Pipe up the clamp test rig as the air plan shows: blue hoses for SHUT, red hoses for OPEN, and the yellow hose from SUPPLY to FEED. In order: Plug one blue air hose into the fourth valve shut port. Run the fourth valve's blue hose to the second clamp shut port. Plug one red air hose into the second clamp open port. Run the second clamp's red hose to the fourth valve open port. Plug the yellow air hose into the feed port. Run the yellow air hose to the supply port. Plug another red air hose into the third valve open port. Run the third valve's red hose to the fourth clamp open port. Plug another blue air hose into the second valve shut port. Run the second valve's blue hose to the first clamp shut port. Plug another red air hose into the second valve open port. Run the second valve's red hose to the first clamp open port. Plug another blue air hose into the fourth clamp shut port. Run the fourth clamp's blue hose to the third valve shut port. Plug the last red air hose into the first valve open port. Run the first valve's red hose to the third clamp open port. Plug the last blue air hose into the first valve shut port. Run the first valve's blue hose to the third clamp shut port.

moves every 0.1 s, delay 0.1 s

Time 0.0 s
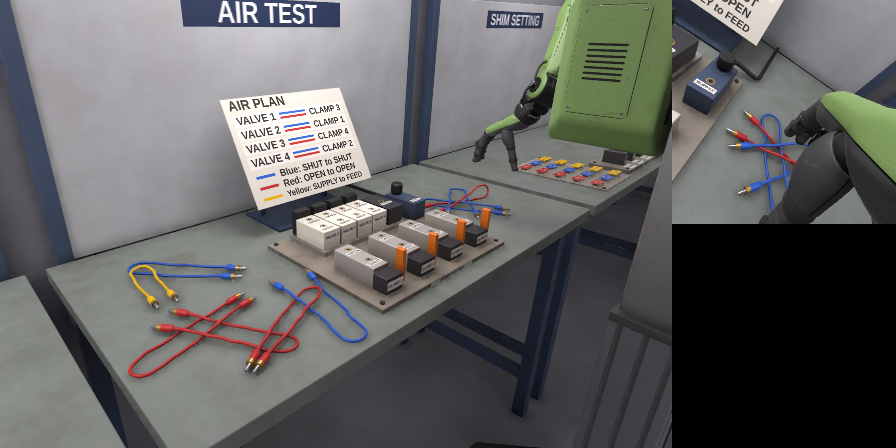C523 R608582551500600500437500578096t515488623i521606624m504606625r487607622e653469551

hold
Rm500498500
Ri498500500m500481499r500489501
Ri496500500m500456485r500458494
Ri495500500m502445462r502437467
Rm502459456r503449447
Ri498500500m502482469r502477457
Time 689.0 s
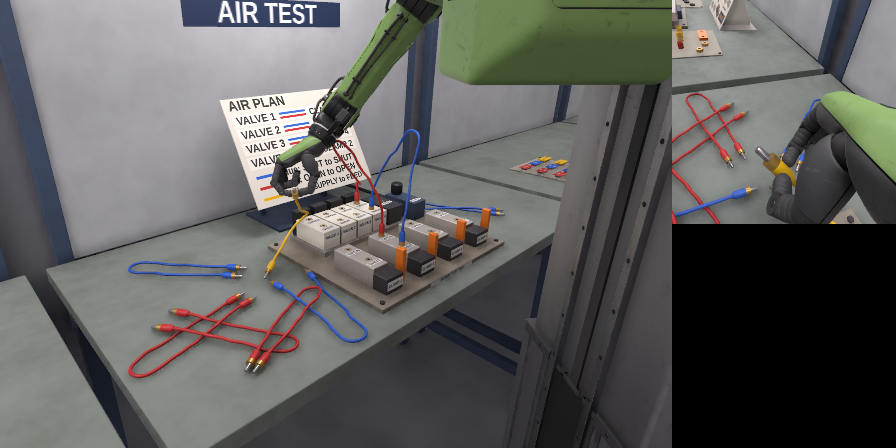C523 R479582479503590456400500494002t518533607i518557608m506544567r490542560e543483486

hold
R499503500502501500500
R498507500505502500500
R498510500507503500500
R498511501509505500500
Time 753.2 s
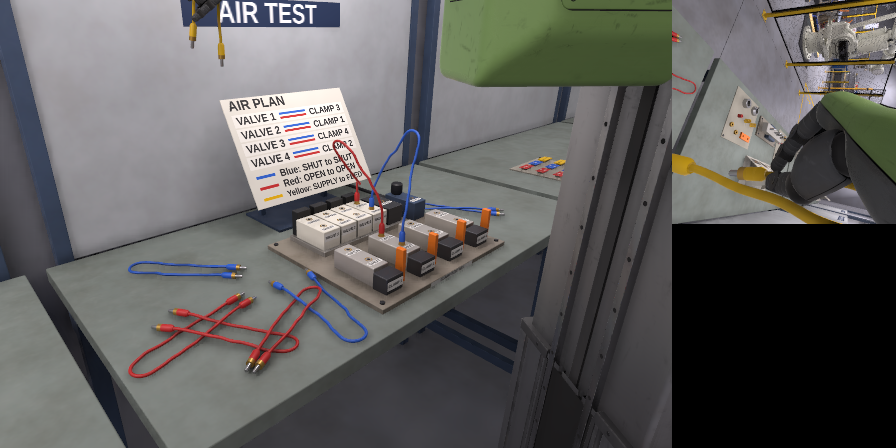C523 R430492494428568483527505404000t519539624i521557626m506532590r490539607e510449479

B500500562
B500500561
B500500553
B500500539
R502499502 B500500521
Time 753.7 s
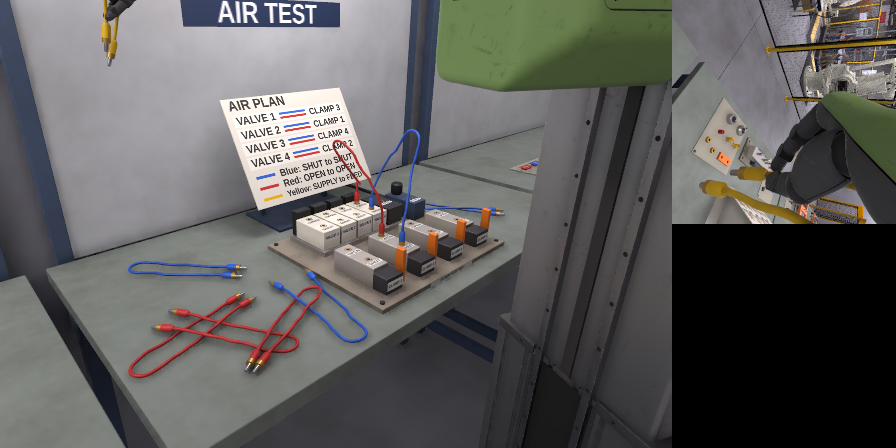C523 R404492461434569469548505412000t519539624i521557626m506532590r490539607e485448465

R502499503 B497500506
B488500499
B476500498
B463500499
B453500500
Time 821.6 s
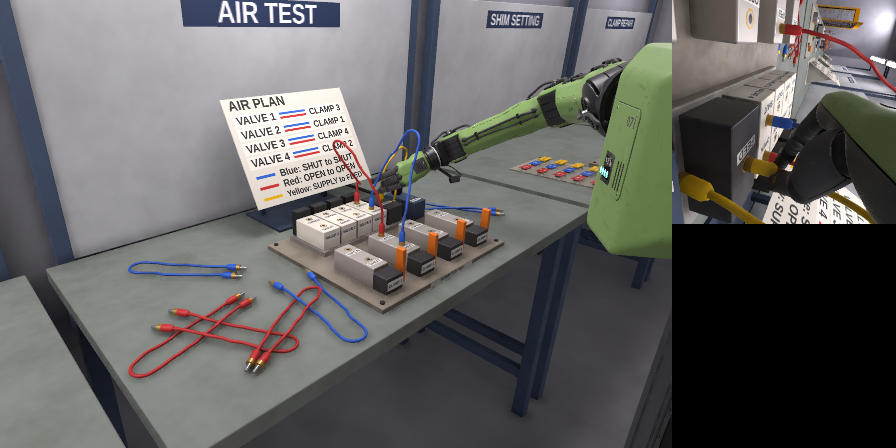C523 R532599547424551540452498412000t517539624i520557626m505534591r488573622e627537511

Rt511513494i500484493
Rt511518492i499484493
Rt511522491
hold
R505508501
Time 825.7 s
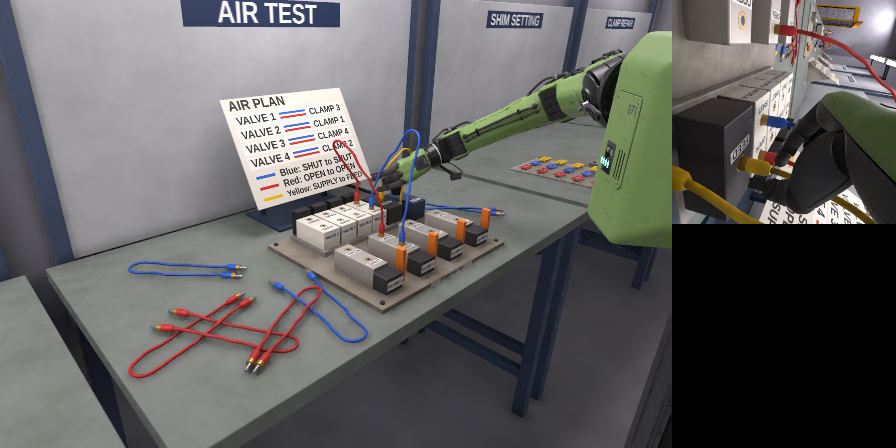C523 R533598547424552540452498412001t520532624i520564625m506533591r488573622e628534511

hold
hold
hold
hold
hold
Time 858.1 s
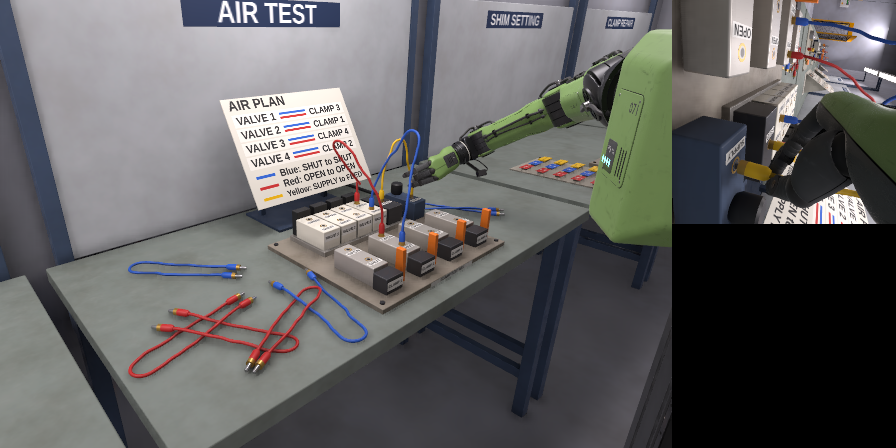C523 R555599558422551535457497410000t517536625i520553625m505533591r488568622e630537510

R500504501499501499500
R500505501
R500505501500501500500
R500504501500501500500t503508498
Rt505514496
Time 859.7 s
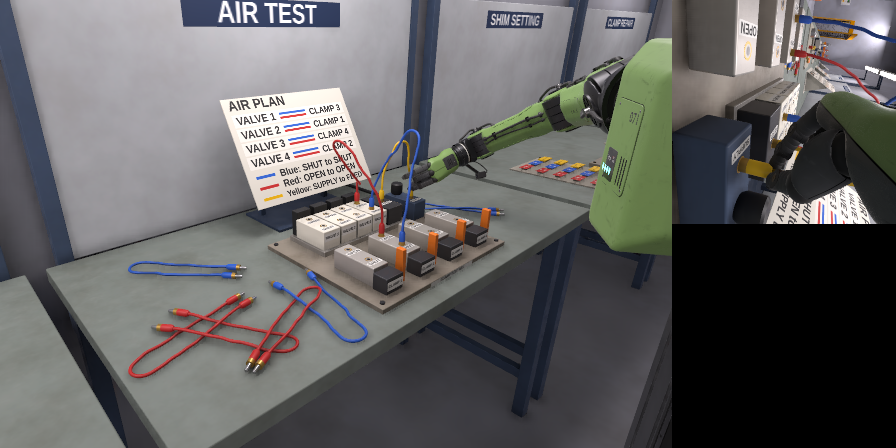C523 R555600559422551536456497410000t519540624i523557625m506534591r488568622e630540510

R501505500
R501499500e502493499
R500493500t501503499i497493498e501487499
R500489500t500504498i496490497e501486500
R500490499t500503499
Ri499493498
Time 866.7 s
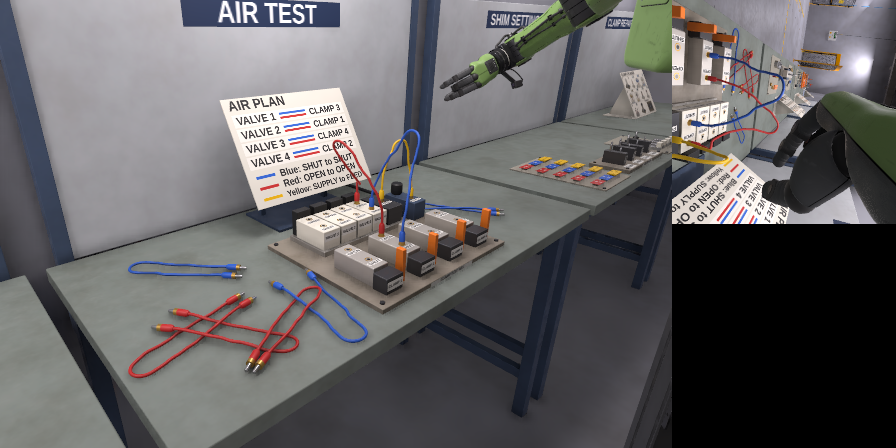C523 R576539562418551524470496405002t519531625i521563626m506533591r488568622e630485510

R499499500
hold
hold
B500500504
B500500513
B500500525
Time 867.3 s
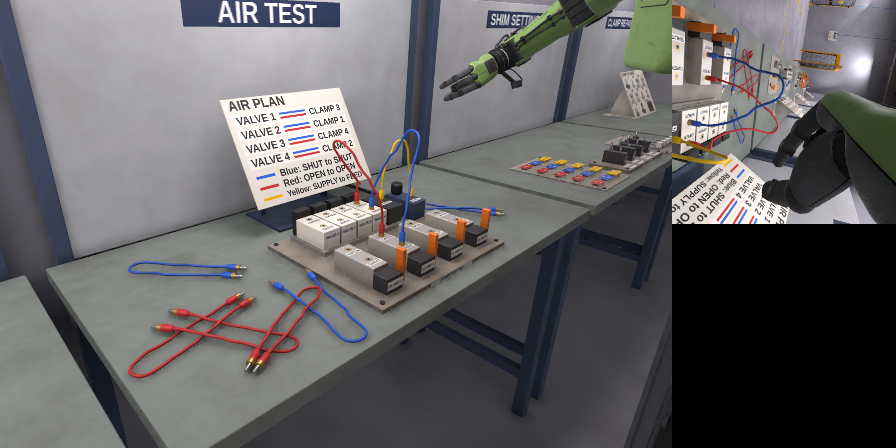C523 R575539562417551523471496404002t519531625i521563626m506533591r488568622e629485510

B500500537
R497499499 B500500547
B500500556
B500500564
R499500499 B500500570
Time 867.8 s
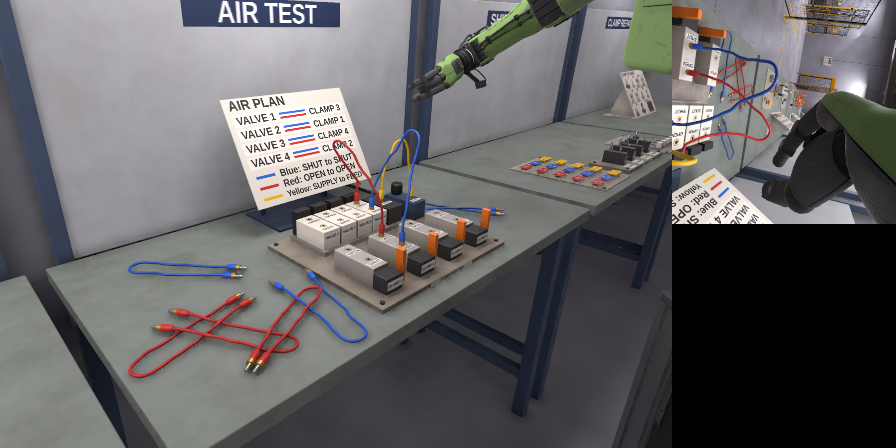C523 R549539553415551511485496401002t519531625i521563626m506533591r488568622e610485510

B500500574
B500500576
B500500577
R500499499 B500500576
B500500573
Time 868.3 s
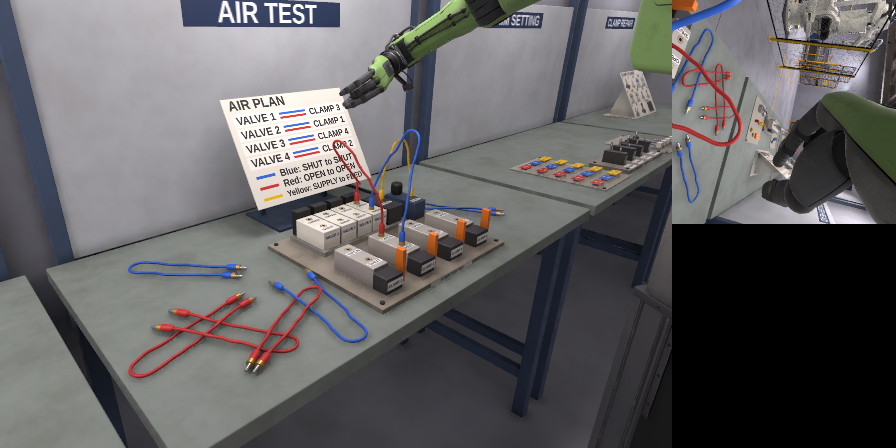C523 R504539526415551487513496401002t519531625i521563626m506533591r488568622e575485502

B500500567
B500500561
B500500553
R502500501 B500500544
B500500533
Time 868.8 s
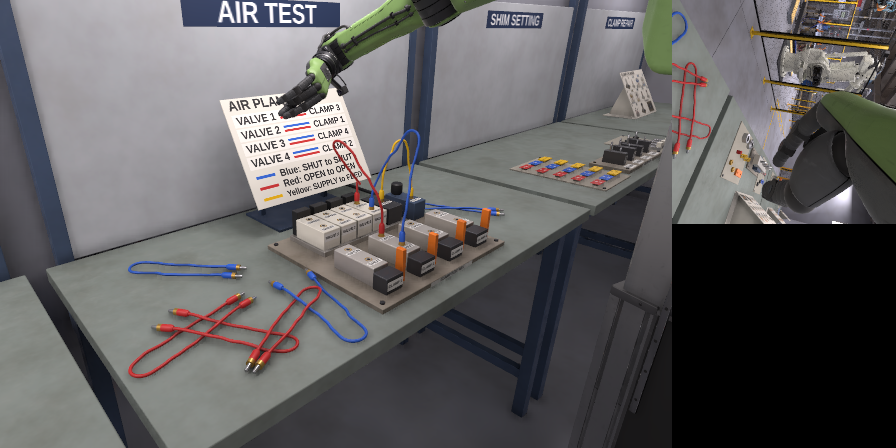C523 R473539493421552466537496407002t519531625i521563626m506533591r488568622e547485488

B500500521
R501499501 B500500509
R502499502 B505500497
B516500486
B529499474
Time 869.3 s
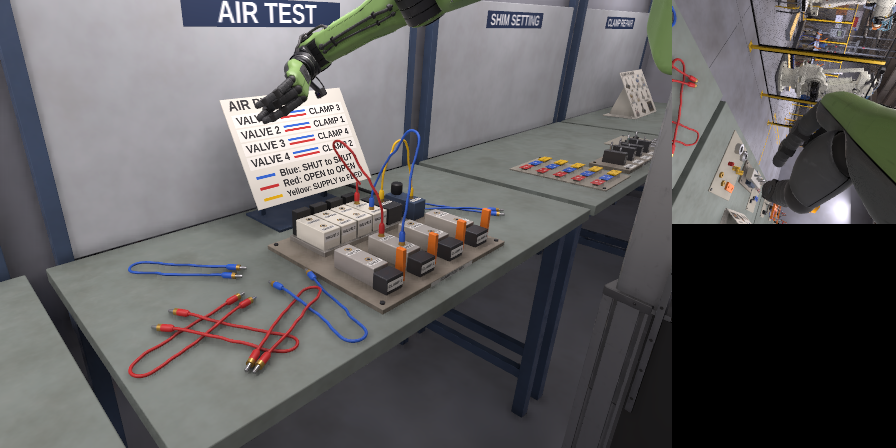C523 R466539483424551461543496410002t519531625i521563626m506533591r488568622e540485482

R496501498 B540499464
B549498457
R497501499 B557497451
B562497446
B563497446
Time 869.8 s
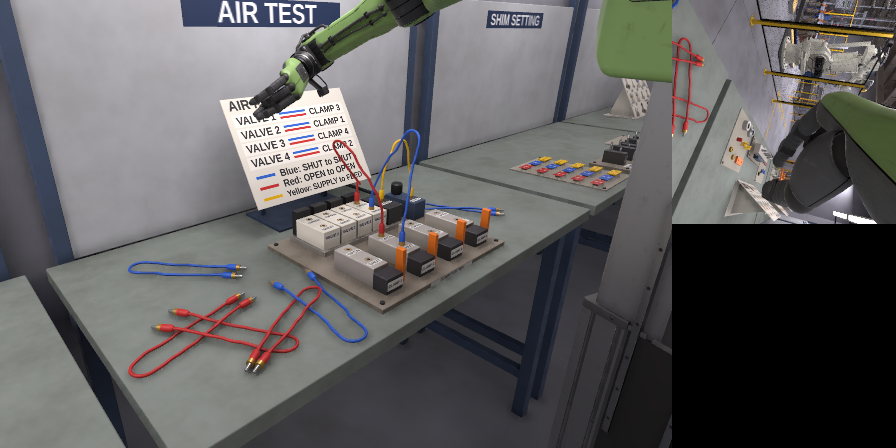C523 R461539493419551472530496405002t519531625i521563626m506533591r488568622e535485482

B561497447
R500500500 B557497450
B550498457
B541498465
B530499475
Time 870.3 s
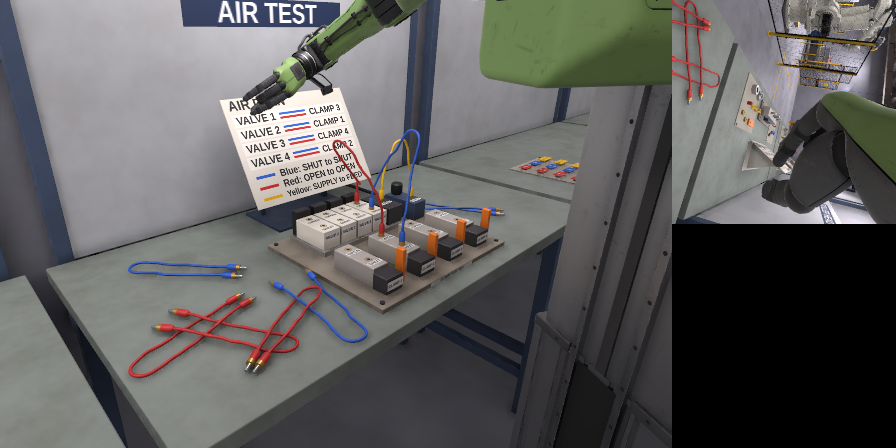C523 R456539508415552489511496401002t519531625i521563626m506533591r488568622e527485482

R502499500 B517499486
R501499499
hold
hold
hold
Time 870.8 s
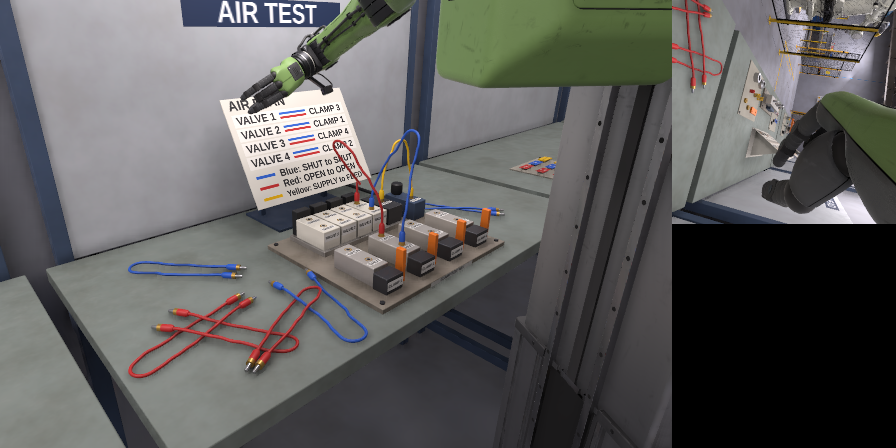C523 R455539512415551493506496400002t519531625i521563626m506533591r488568622e524485483

hold
hold
hold
hold
Rt500502500i500499500r500505500
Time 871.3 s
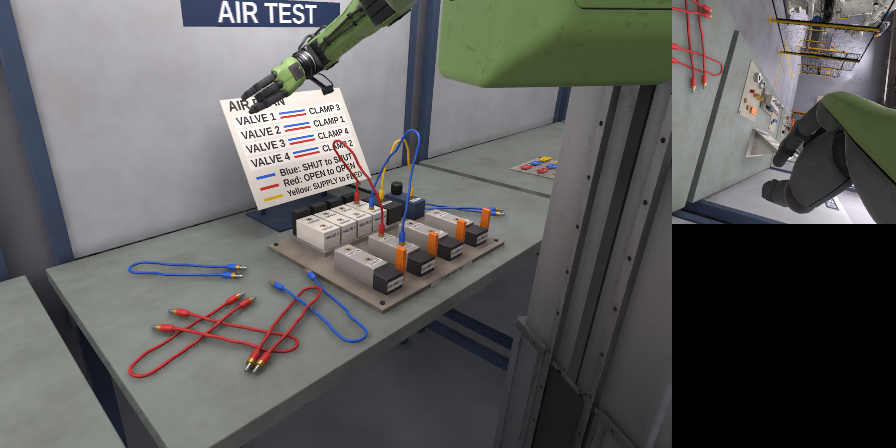C523 R455539512415551493506496400002t519531625i521563626m506533591r488568622e524485483

Rr500513501
Rr501517502
Rr500517501
Rr499517499
Rr498517498
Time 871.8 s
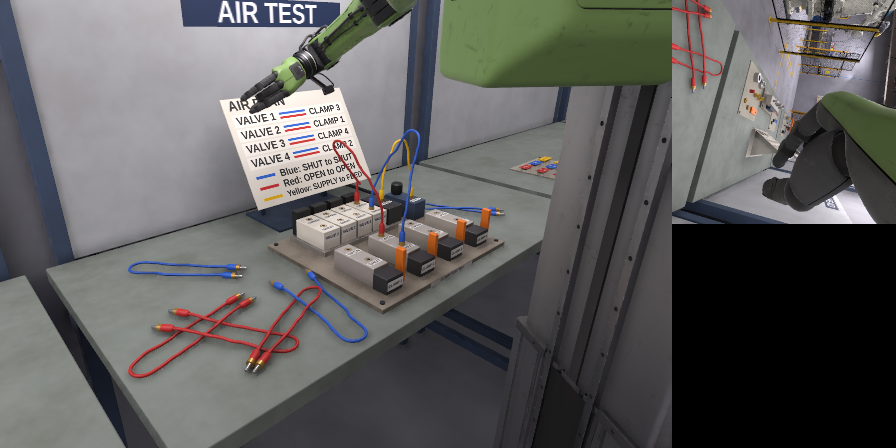C523 R456539512415551493506496400000t520533625i521563626m506533591r488585623e525485483

Rr498517497
Rr498517496
Rr498516495
Rr499516493
Rr499516492
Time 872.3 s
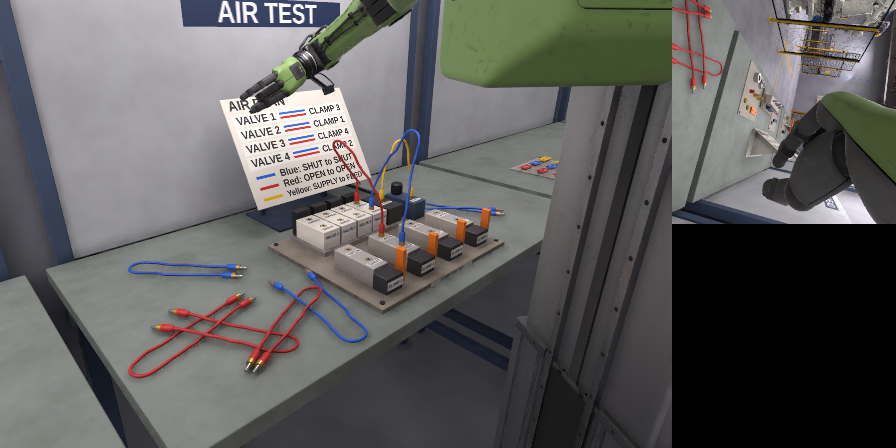C523 R456539512415551493506496400000t520533625i521562626m506533591r485613619e525485483

Rr499515491
Rr498515490
Rr499512491
Rr499509493
R499500499r499506494
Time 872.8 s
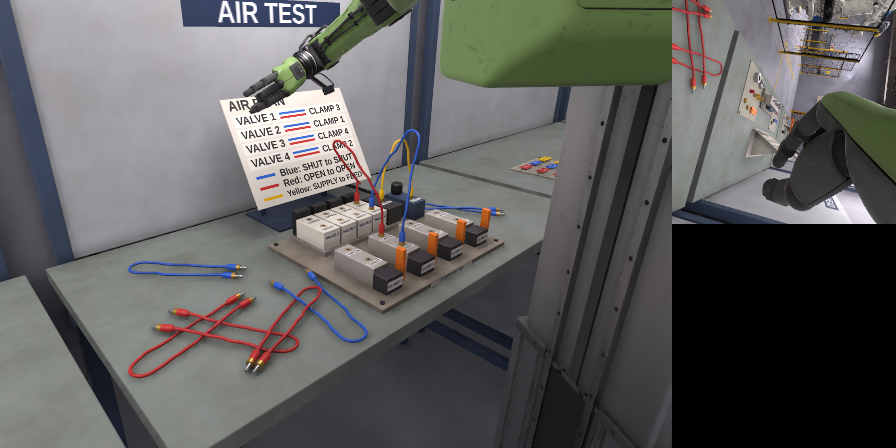C523 R456539512415551493506496400000t519533625i521562626m506533591r483637605e524485483

Rr499505495
hold
Rr500502498
hold
R500500499499500499500
R500502497498500498500
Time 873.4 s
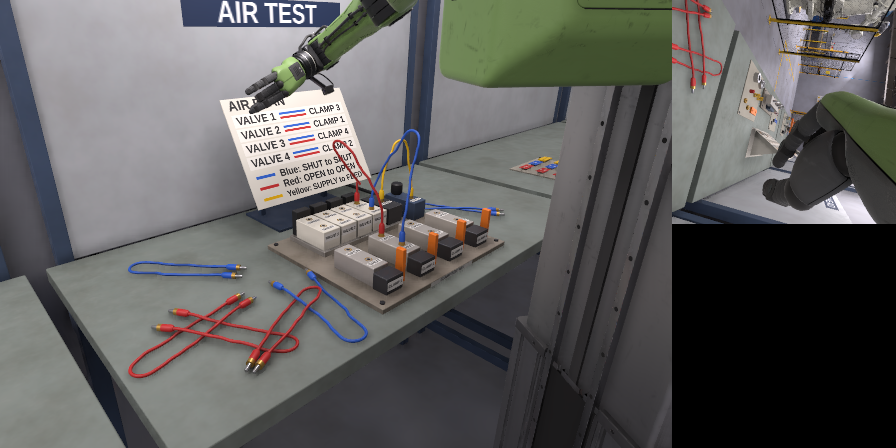C523 R455539512415551493506496400000t519533625i521562626m506533591r482644597e524485483

R500504494498500497500
R501505492497500496500
R501506490496500494500
R501508488495500493500
R502509485494500492500
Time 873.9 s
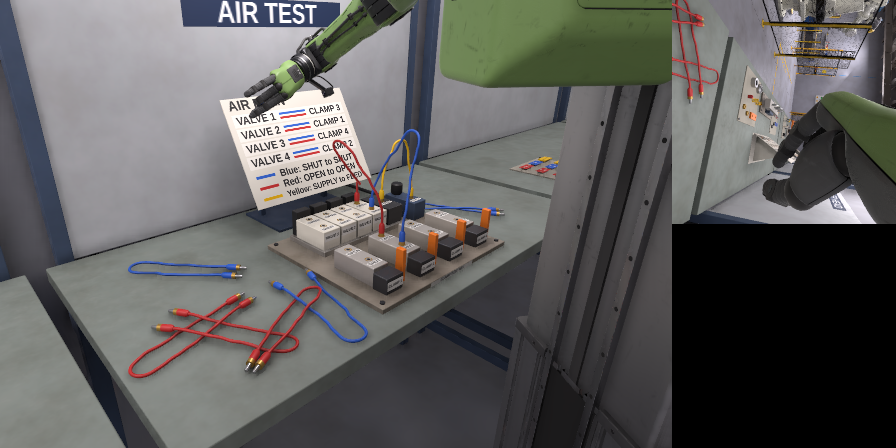C523 R456542508418557490506491401000t519533625i521562626m506533591r482645597e525485483

R502511483493500491500
R502512480492501489500
R503514478491501487500
R504515476491502487500
R504516475491502487500
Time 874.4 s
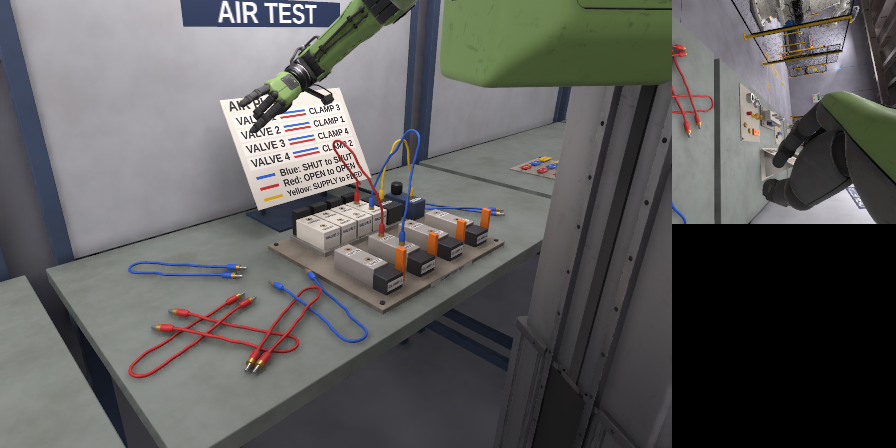C523 R457549498430569482501476403000t519533625i521562626m506533591r482645597e525484483

R505518474491503486500
R505519473491504486500
R504519471491505487500
R504519471491506487500
R504519471491508488500
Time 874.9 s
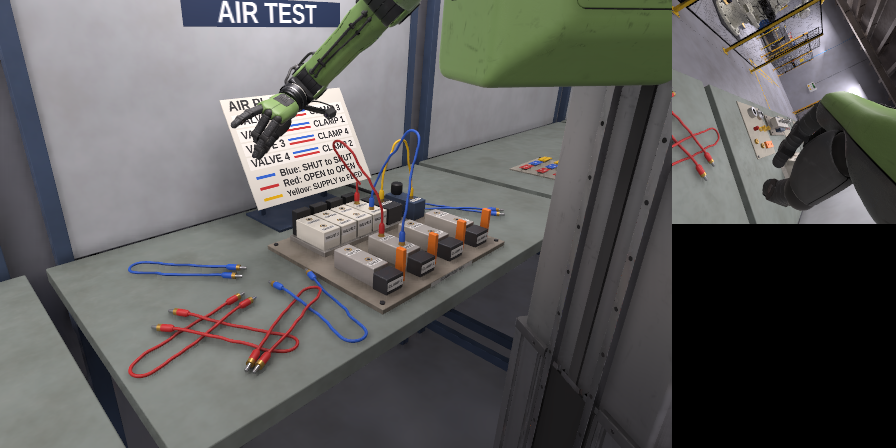C523 R460560484448581473487461409000t519533625i521562626m506533591r482645597e527485483

R505520471491509488500
R506521471492509489500
R506520473492510490500
R506520473492511490500
R506519473492512491500
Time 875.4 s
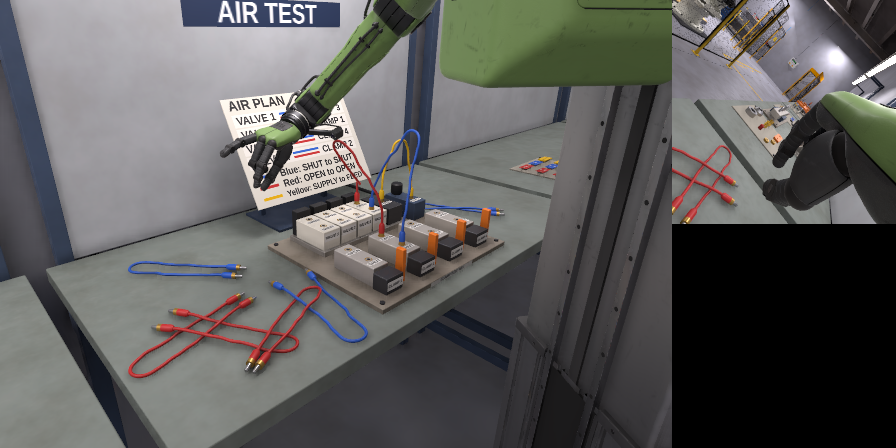C523 R464571468462586467463453420000t519533625i521562626m506533591r482645597e533490482

R505518474493512492500
R505518476493512492500
R505517477493513492500
R505517477493513492500
R505516478493513493500
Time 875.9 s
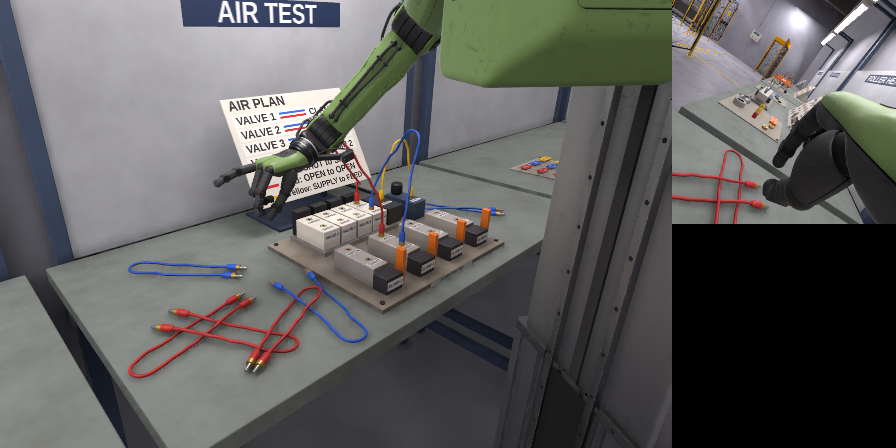C523 R467581454468587463438451439000t519533625i521562626m506533591r482645597e542498480

R505516479493514493500
R504515479493514493500
R504514480493513493500
R505514481493513493500
R504514481494514493500
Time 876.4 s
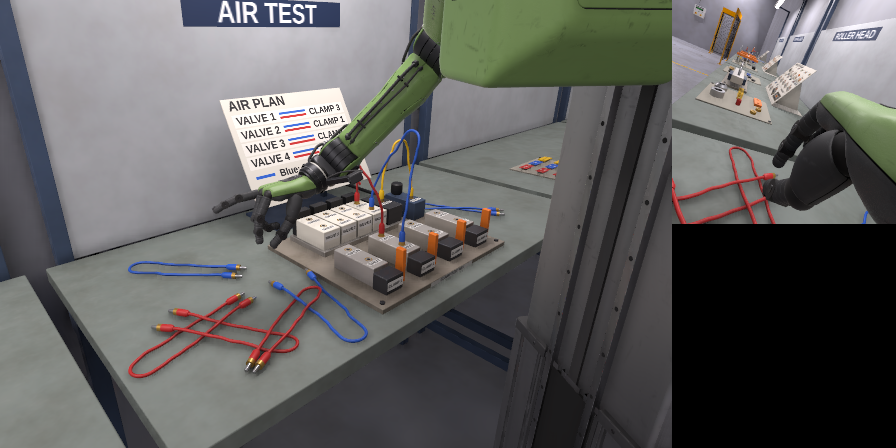C523 R470590442470586459418455464000t519533625i521562626m506533591r482645597e552507474

R504514481494514493500
R504513482494514493500
R504512483494513493500
R504512483494513493500
R504512483494513493500
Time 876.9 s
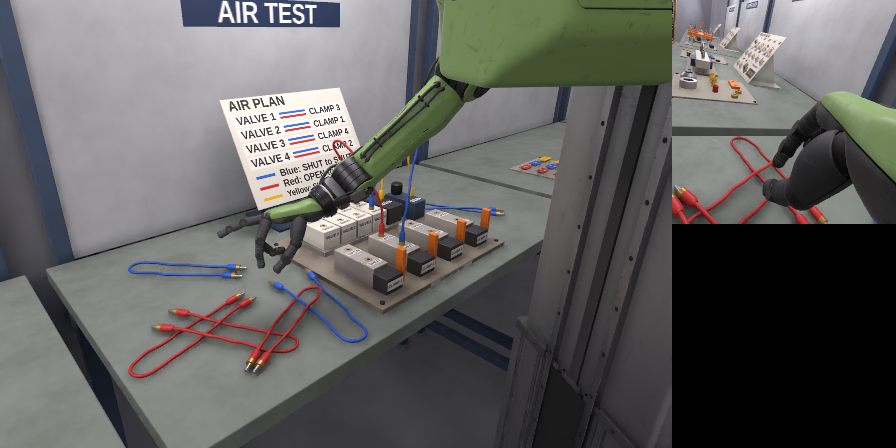C523 R473597432471585457407464492000t519533625i521562626m506533591r482645597e561517466

R504511484494513493500
R504511485494512493500
R503510486495512493500
R503509487495511494500
R503508488496509494500
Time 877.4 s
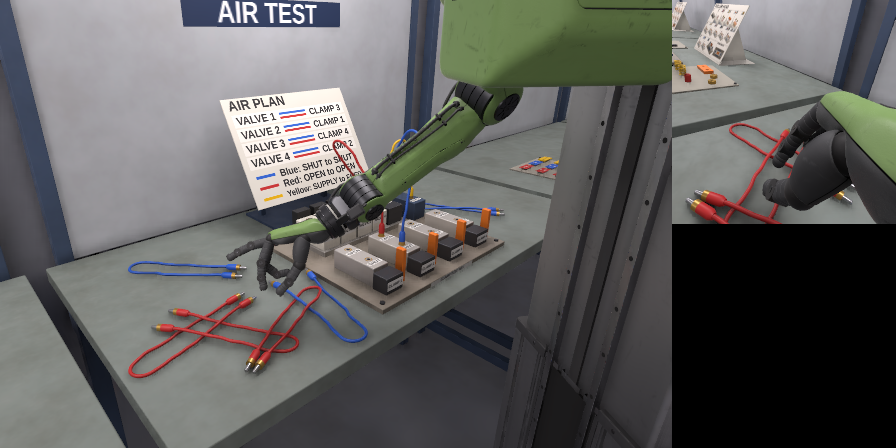C523 R475603423471584455404477519000t519533625i521562626m506533591r482645597e568526455

R503507490496508494500
R502506490496508495500
R502505490497507495500
R503505491497506496500
R502504493497505497500
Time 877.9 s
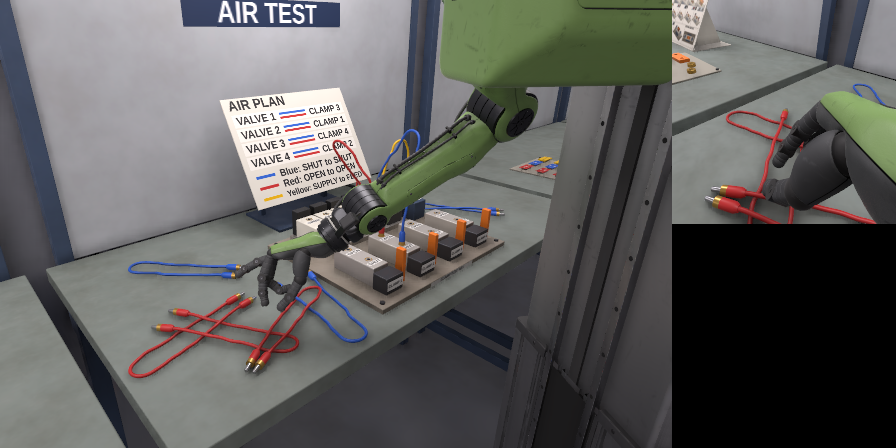C523 R476607417472584453407489535000t519533625i521562626m506533591r482645597e572531447

R502503495498504497500
R501502495499503497500
R501502495499503498500
R501502497499502498500
R501501499499501499500
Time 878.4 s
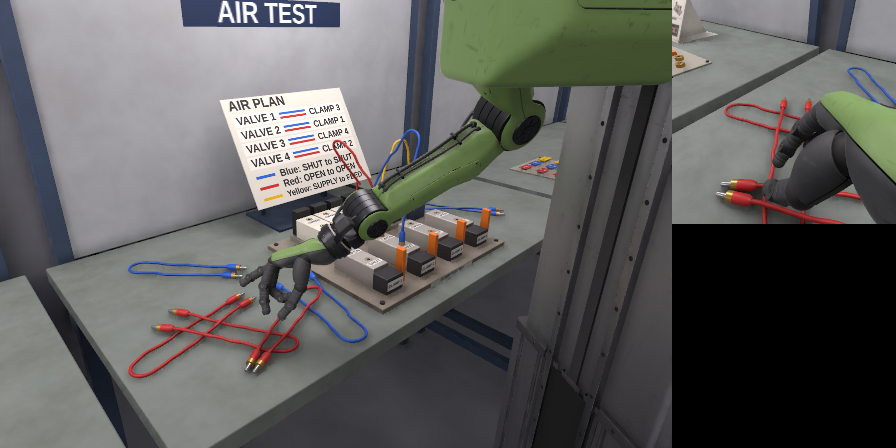C523 R477609414473584452410495543000t519533625i521562626m506533591r482645597e573533443

hold
R501500500500500500500
hold
R500502500
R500509500e500509500
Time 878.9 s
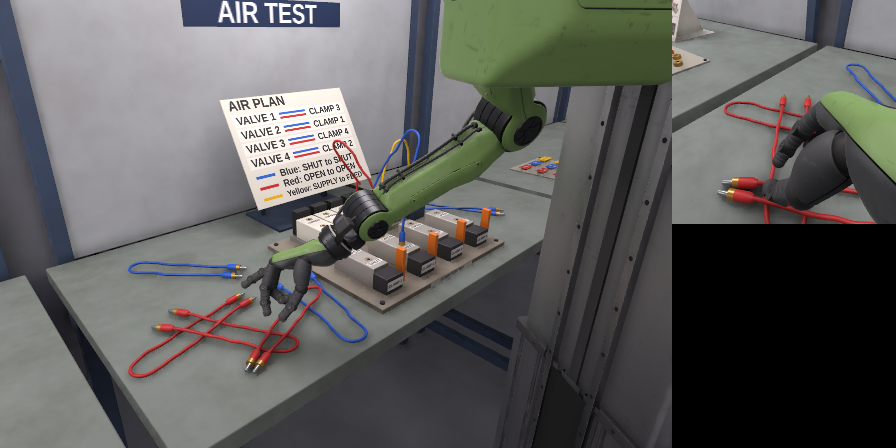C523 R477609414473584452410497544000t519533625i521562626m506533591r482645597e573533442

R500517499e500517500
R500521500e500522500
R499519500e500520501
R499514500e500515502
hold
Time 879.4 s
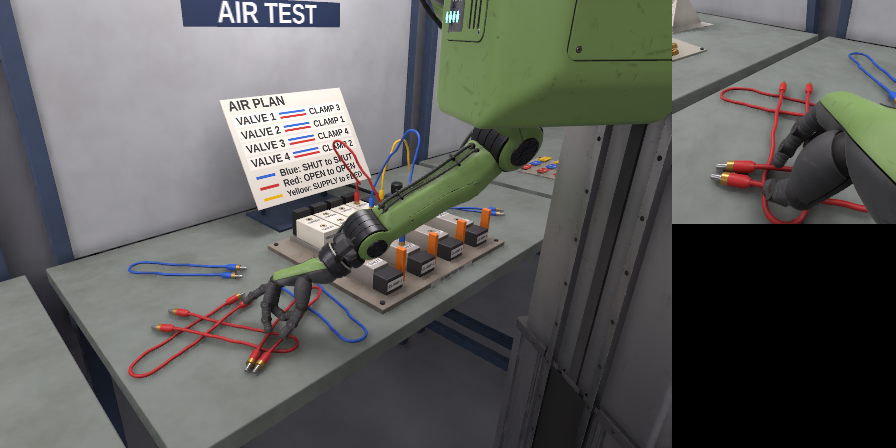C523 R477619414473583452410497544000t519533625i521562626m506533591r482645597e573542442

hold
hold
hold
hold
R501501499
R502502498
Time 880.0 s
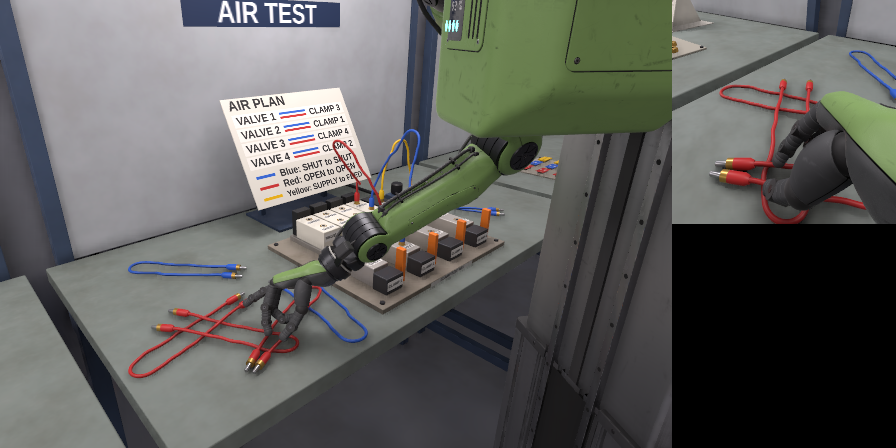C523 R477619414473584452410497544000t519533625i521562626m506533591r482645597e573543442

R503502498
hold
R501501500
hold
hold
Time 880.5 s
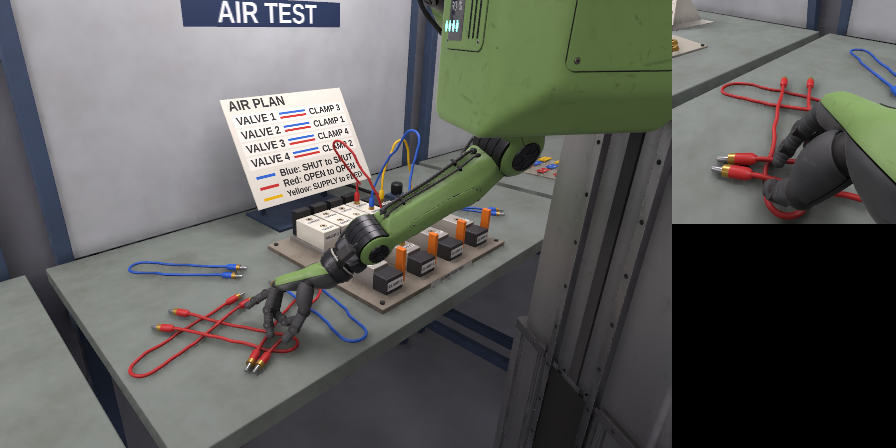C523 R478620413473584452410497544000t519533625i521562626m506533591r482645597e574544441

hold
R500501499
R500506500e500507500
R500511500e500511501
R500510500e500511501
hold
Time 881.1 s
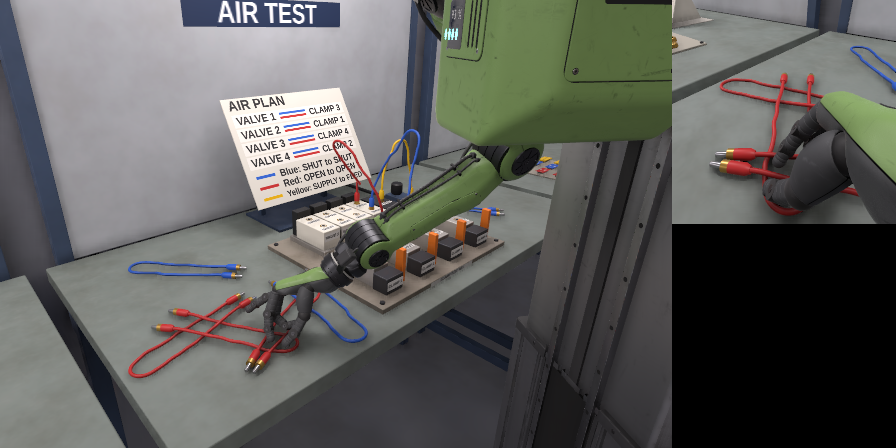C523 R478623413473584452410497544000t519533625i521562626m506533591r482645597e574546441

hold
hold
hold
hold
Rt498505500i500493499
hold
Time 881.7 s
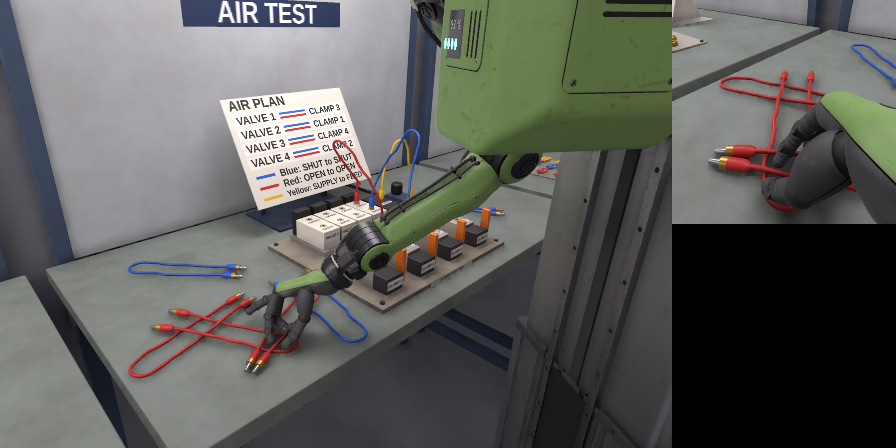C523 R478623413473583452410497544000t521534625i521562626m506533591r482645597e574547442

hold
Ri500498500
hold
hold
hold
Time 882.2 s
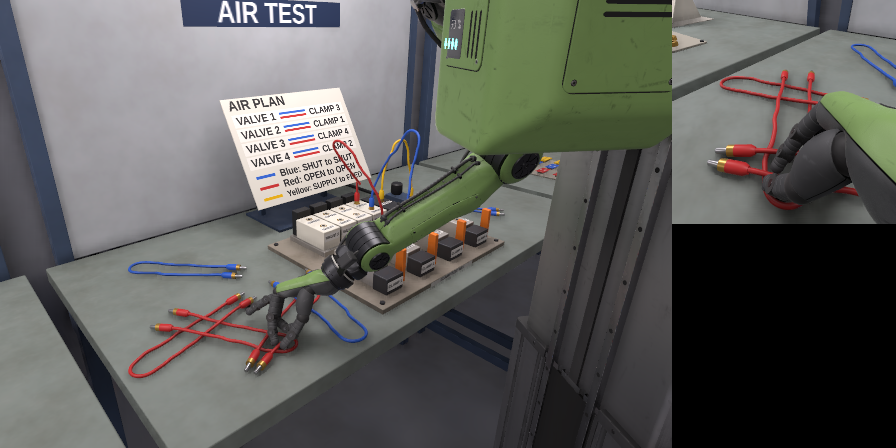C523 R478623413473583452410497544000t522537625i521556625m506533591r482645597e574547442

hold
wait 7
R499500500
R499499500
R499497498
R499496495500500500500
